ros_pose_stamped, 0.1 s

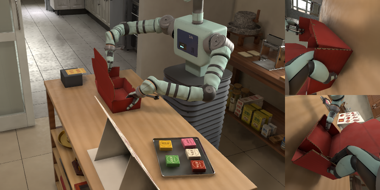R 534 -186 118, 15 -9 -98, 49 87 -1, 0, tips 10 34 103, 18 41 104, 3 47 105. L 574 105 17, 49 0 -87, 2 100 1, 3, tips 6 -33 103, 14 -48 102, 3 -50 103. Base. Camera 1390 1385 877, -51 -73 -46, -83 56 5
right_pose: {position: {x: 0.5335, y: -0.1859, z: 0.1176}, orientation: {x: 0.253, y: 0.963, z: -0.026, w: 0.085}}
right_gripper: {position: 0.0000}
right_thumb: {thumb_x: 0.0097, thumb_y: 0.0343, thumb_z: 0.1029}
right_index: {index_x: 0.0175, index_y: 0.0411, index_z: 0.1038}
right_middle: {middle_x: 0.0034, middle_y: 0.0466, middle_z: 0.1050}
left_pose: {position: {x: 0.5738, y: 0.1054, z: 0.0165}, orientation: {x: 0.010, y: 0.967, z: 0.005, w: 0.254}}
left_gripper: {position: 0.0033}
left_thumb: {thumb_x: 0.0064, thumb_y: -0.0333, thumb_z: 0.1029}
left_index: {index_x: 0.0141, index_y: -0.0482, index_z: 0.1024}
left_middle: {middle_x: 0.0030, middle_y: -0.0501, middle_z: 0.1029}
base: {forward: 0.0000, left: 0.0000, turn_left: 0.000}

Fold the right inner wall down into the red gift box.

right_pose: {position: {x: 0.5380, y: -0.1662, z: 0.1266}, orientation: {x: 0.250, y: 0.964, z: -0.046, w: 0.075}}
right_thumb: {thumb_x: 0.0174, thumb_y: 0.0578, thumb_z: 0.0905}
right_index: {index_x: 0.0162, index_y: 0.0280, index_z: 0.0968}
right_middle: {middle_x: 0.0038, middle_y: 0.0363, middle_z: 0.0998}
left_pose: {position: {x: 0.5747, y: 0.1050, z: 0.0066}, orientation: {x: 0.010, y: 0.966, z: 0.006, w: 0.260}}
left_gripper: {position: 0.0000}
left_thumb: {thumb_x: 0.0171, thumb_y: -0.0650, thumb_z: 0.0841}
left_index: {index_x: 0.0165, index_y: -0.0349, index_z: 0.0969}
left_middle: {middle_x: 0.0036, middle_y: -0.0428, middle_z: 0.1001}
